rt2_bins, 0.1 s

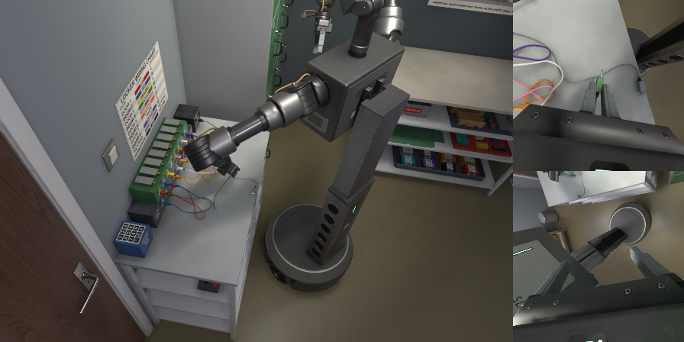R 317 -141 480, -34 44 -83, 59 -59 -55, 110. L 284 383 71, 4 -42 -91, -100 -10 0, 11. Base. Camera -506 1051 1348, 44 -46 -77, -68 -73 5

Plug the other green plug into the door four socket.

0 128 128 128 128 128 128 0 135 139 134 128 129 165 255 128 128 128
